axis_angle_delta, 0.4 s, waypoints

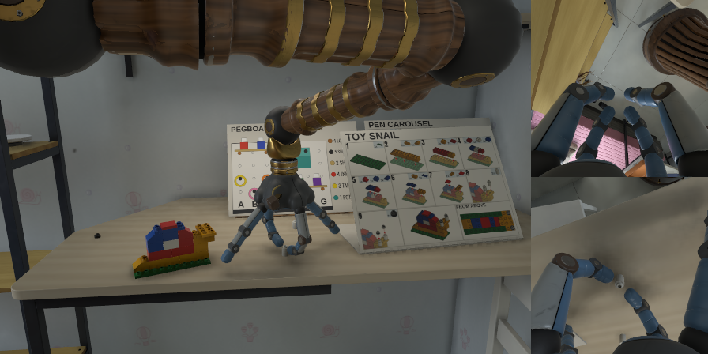R 581 -389 15, 0 0 -100, 77 64 0, 31, tips 0 -26 163, 146 0 158, 0 25 163, -146 0 157. L 386 427 295, 0 0 -100, 0 -100 0, 30, tips 0 25 178, 25 0 178, 0 -25 178, -25 0 178. Camera -227 -487 374, 96 17 -23, 17 -99 -2

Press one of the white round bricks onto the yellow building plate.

right position: 0.0 0.0 -0.6; gripper: 3.1; thumb: 0.0 0.0 0.0; index: 0.0 0.0 0.0; middle: 0.0 0.0 0.0; ring: 0.0 0.0 0.0
left position: 0.0 0.0 0.0; gripper: 3.0; index: 0.0 0.0 0.0; middle: 0.0 0.0 0.0; ring: 0.0 0.0 0.0
